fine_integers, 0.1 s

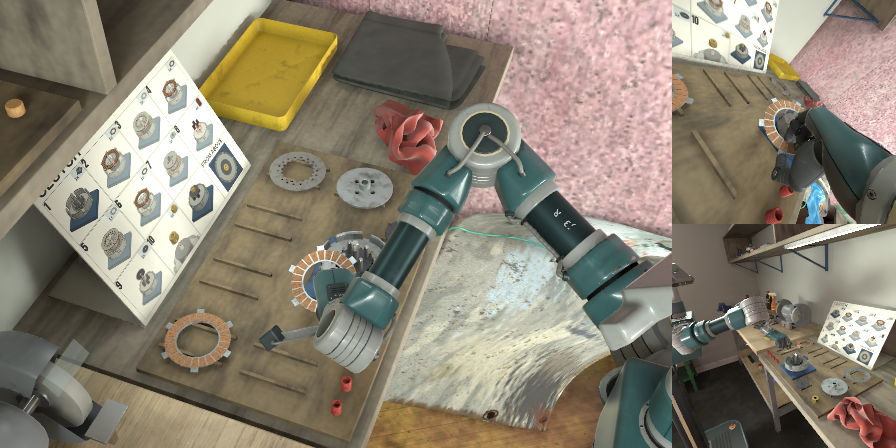R 520 -201 73, 11 -30 -95, 43 -84 32, 11, tips 17 28 107, 18 64 108, 7 44 65, -10 43 57, -21 41 52. Base. Camera 246 503 1084, 24 -64 -73, -94 -35 0
52041,-20137,7277,27429,6527,619,1095,1703,2785,10665,1803,6381,10775,652,4381,6533,-1030,4254,5749,-2142,4116,5247,0,0,0

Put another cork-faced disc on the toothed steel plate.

51838,-23011,7957,27075,4306,676,841,1693,2914,10484,1849,5995,10615,652,4490,6476,-1051,4236,5759,-2165,4109,5225,8,8,-2
